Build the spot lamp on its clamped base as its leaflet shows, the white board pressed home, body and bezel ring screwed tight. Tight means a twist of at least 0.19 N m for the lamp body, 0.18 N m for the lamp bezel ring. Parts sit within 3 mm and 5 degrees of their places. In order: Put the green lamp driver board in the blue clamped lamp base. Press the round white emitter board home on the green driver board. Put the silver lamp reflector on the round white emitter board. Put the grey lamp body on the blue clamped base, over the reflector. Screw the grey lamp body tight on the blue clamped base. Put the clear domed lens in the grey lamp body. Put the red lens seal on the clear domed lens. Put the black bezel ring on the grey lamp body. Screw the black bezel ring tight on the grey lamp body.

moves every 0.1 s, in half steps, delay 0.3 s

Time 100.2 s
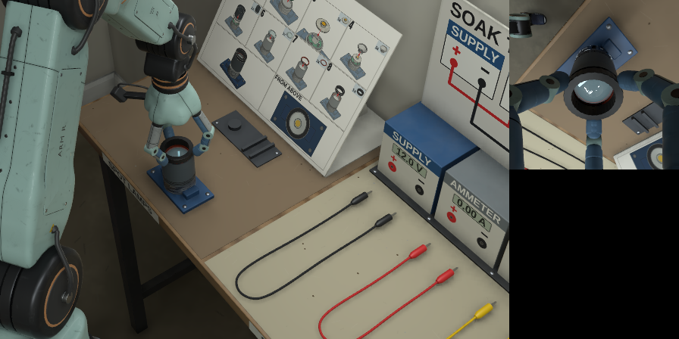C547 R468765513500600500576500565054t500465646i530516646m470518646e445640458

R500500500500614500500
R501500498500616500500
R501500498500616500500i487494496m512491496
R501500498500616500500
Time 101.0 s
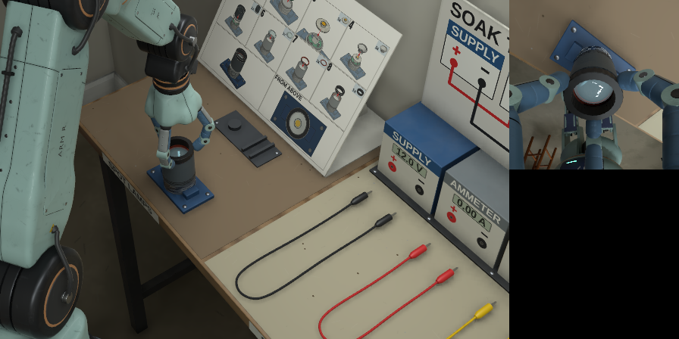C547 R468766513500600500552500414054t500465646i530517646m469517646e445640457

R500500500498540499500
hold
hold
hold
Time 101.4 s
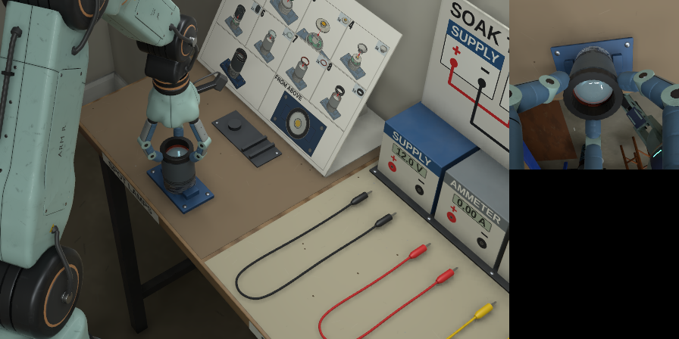C547 R468766512500600500491500400054t500465646i529517646m469517646e445640457

Rt500505499i494496498m507496498
R498500499500498500500t500499500i500499500m501500500
R498500499500490500500t500498500i502501500m498501500
R500502500500480500500t500496500i503502500m496502500
R500502500500458500500t500496500i503502500m496502500
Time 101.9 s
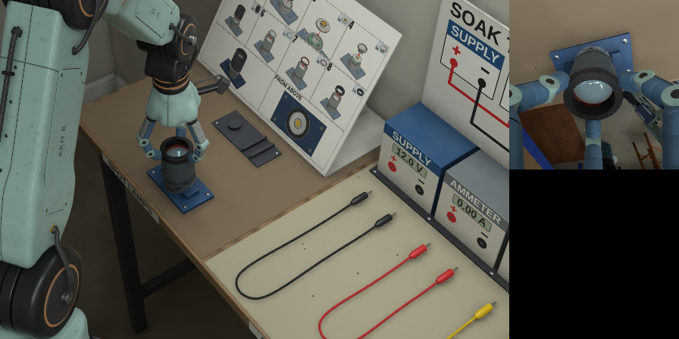C547 R468766512500600500489500401054t500464646i530517646m468517646e445640457

R499500502500436500500
R500498500500412500500i503502500m499501500
R500500500500394500500m499501500
R500500500500386500500m500501500
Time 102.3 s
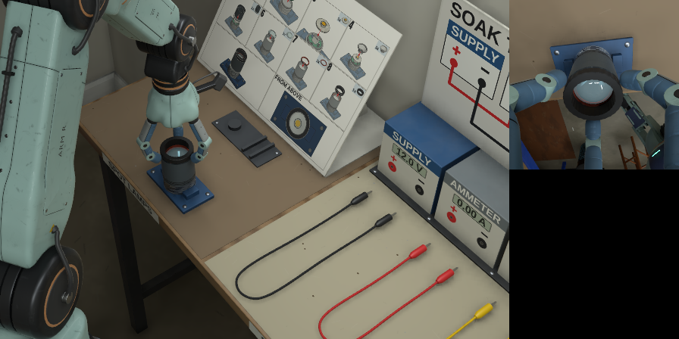C547 R468766512500600500513500401063t500460646i533519646m465519646e445640457

R500500500500384500500m500501500
R500500500500386500500
R500500500500388500500
R500500500500386500500
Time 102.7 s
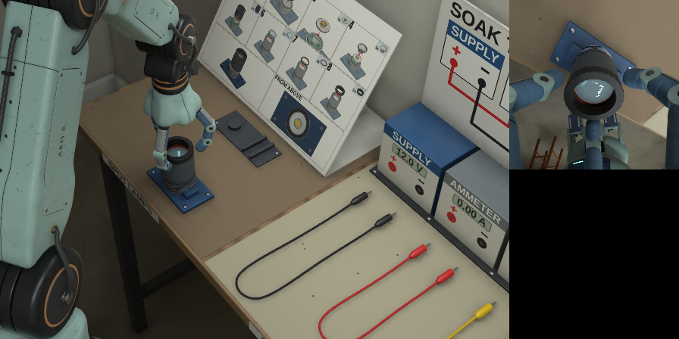C547 R468766513500600500580500440066t500459646i535520646m464520646e445640457

R500500500499386502500
R502500501499386502500
R502500501500386500500
R500500500500386500500
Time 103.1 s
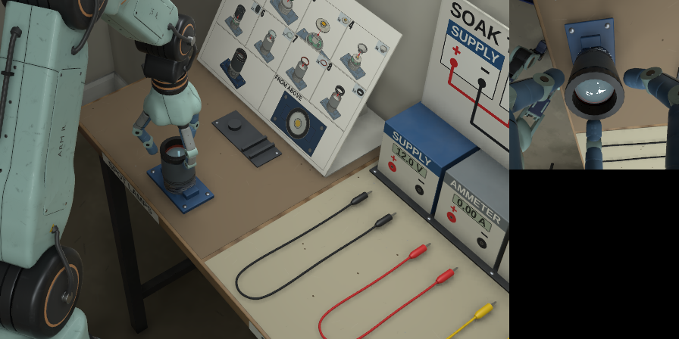C547 R468766513500600500598500522066t500459646i535520646m465520646e445640457

R498500499500384500500
R500500500500386500500
R500500500500384500500
R500500500500388500500
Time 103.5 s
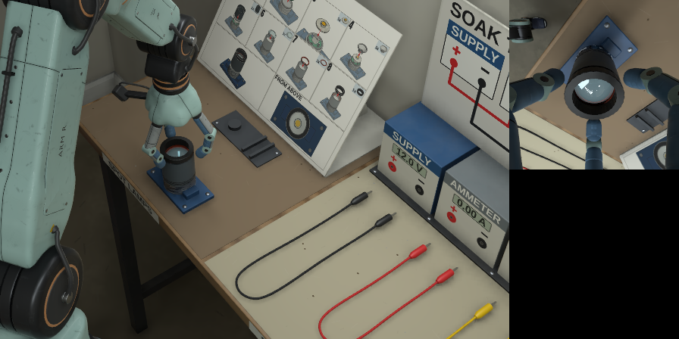C547 R468766513500600500547500588066t500459646i535520646m465520646e445640457

R500500500500386500500
R500500500500386500500
R500500500500388500500
R500500500501384498500
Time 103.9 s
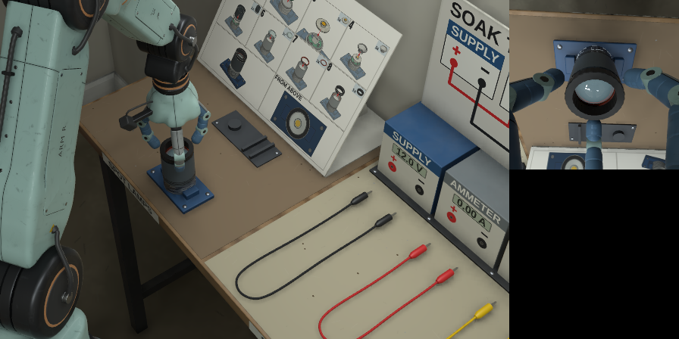C547 R468766513500600500462500593066t500459646i535520646m465520646e445640457

R498500499501388498500
R498500499500406500500
R500500500500430500500
R502500501500462500500
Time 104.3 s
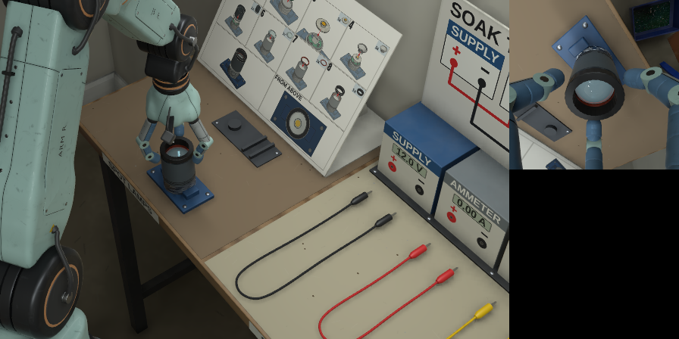C547 R468766513500600500405500532066t500459646i535520646m465520646e445640457

hold
hold
hold
Rt500504500i496498500m504498500
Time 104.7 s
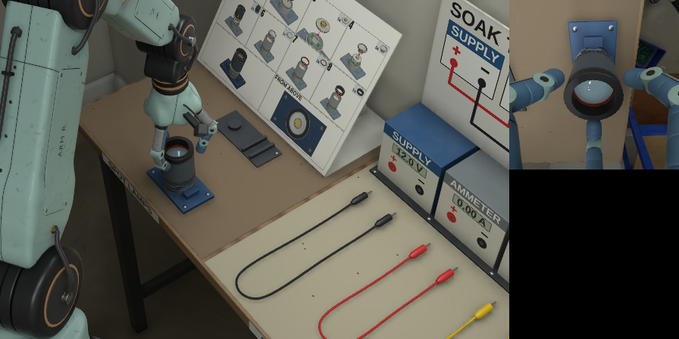C547 R468766513500600500401500489066t500459646i535520646m465520646e445640457

R500500500500502500500
R500500500500510500500t500504500i496498500
R500500500500520500500t500504500i496498500m504498500
R500500500500542500500t500504500i496498500m500500501
R500500500500564500500t500499500i500500501
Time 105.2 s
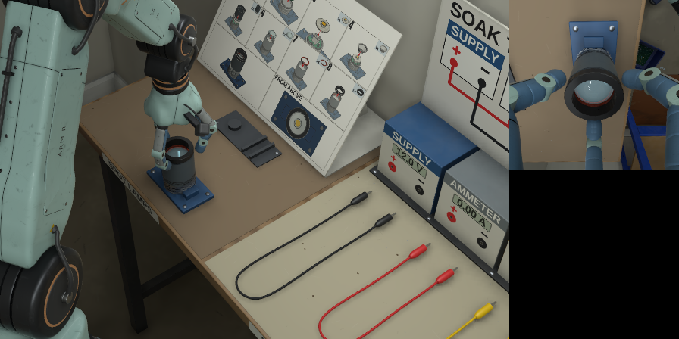C547 R468766513500600500400500490059t500462646i533519646m467519646e445640457

R500500500500588500500t500504499i495497499m505496499
R500500500500606500500t500508498i489494497m511493497
R500500500500612500500t500511497i485492495m515491495
R500500500500612500500
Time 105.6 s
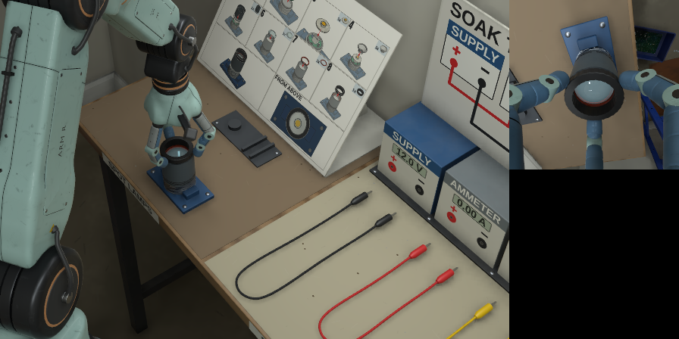C547 R468766512500600500404500529058t500464647i532518647m467519647e445640457

R500500500500616500500
R500500500500614500500
R500500500500612500500
R502500501500614500500
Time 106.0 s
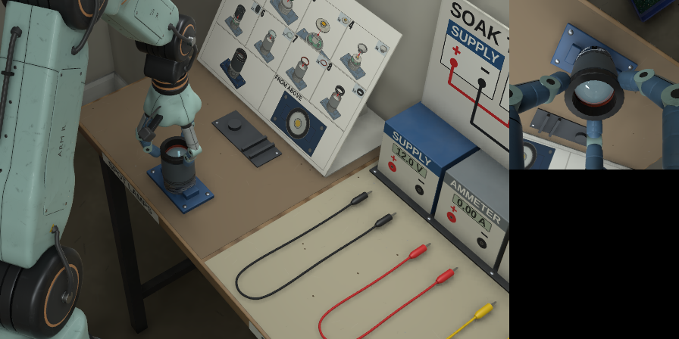C547 R468766513500600500459500591054t500465646i530517647m469518647e445640457

R502500501500614500500
R500500500502614501500
R501500498502614501500
R501500498500614500500
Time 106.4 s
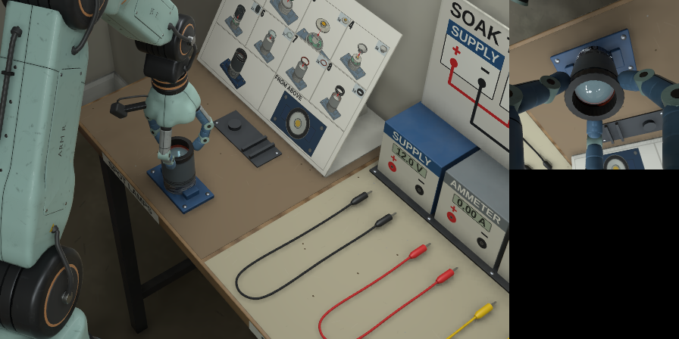C547 R468766513500600500542500591054t500465646i531516646m470518646e445640458

R500500500500612500500
R500500500500614500500
R501500498500614500500
R501500498500616500500
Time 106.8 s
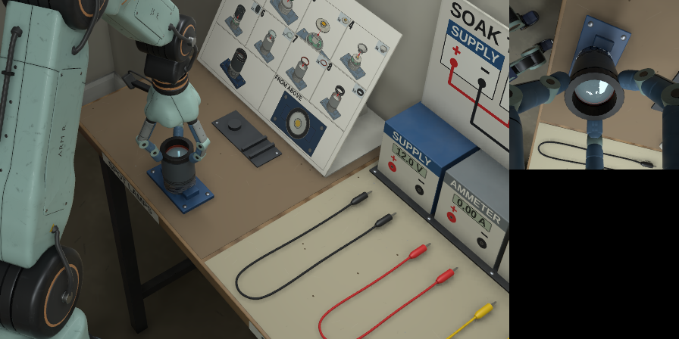C547 R468766513500600500597500525054t500465646i531516646m470518646e445640457

R500500500500614500500
R500500500500614500500t500510497i485495495m512492496
R501500498500612500500
R501500498500610500500
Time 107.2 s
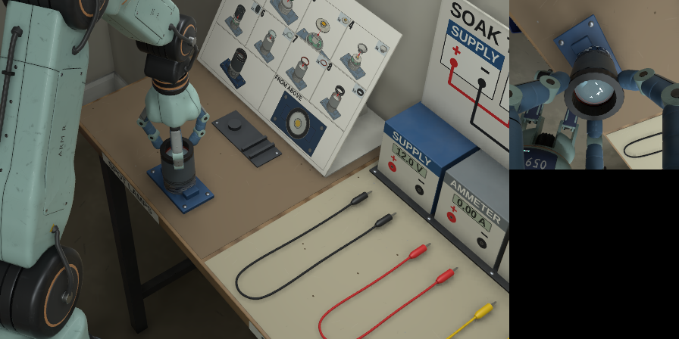C547 R468766513500600500582500443054t500465646i531516646m470518646e445640457

R500500500500596500500
R500500500500570500500
R500500500500538500500
hold
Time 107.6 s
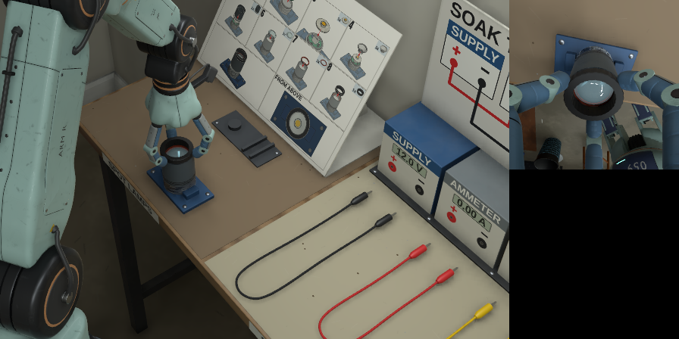C547 R468766513500600500512500401054t500465646i530517646m469517646e445640457

hold
Rt500508498i490495497m510494497
R498500499498496499500t500503499i497498499m503498499
R498500499498490499500t500499500i501500500m499501500
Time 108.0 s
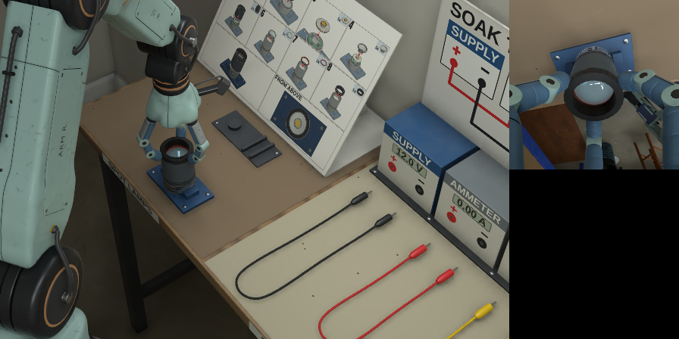C547 R468766513500600500488500401054t500465646i530517646m469518646e445640457

R500500500500480500500t500497500i503502500m497502500
R500500500500458500500t500495500i504502500m496502500
R501500498500436500500i503502500m497502500
R500500500500412500500i503502500
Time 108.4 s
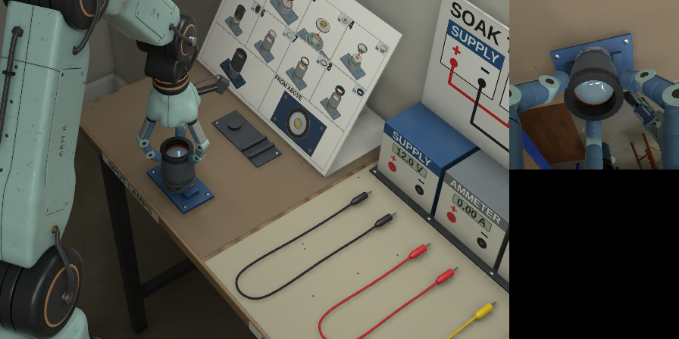C547 R468766513500600500494500400057t500464646i531518646m468518646e445640458

R500500500500394500500
R500500500500386500500
R500500500500386500500
R500500500500386500500
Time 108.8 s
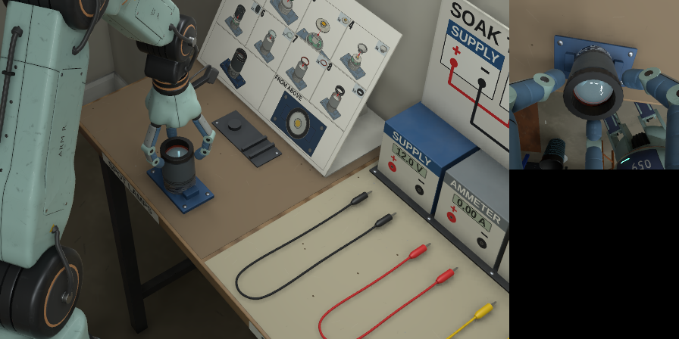C547 R468766513500600500547500411065t500459646i535520646m465520646e445640458

R500500500500386500500
R502500501500386500500
R502500501500386500500
R500500500500386500500
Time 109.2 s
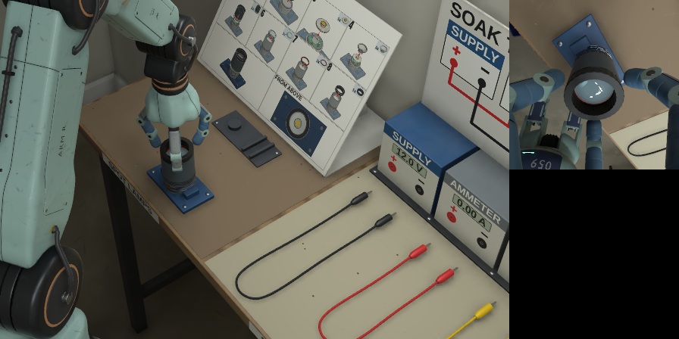C547 R468766513500600500598500479065t500459646i535520646m465520646e445640457

R498500499500386500500
R500500500500386500500
R500500500498388499500
R500500500498386499500
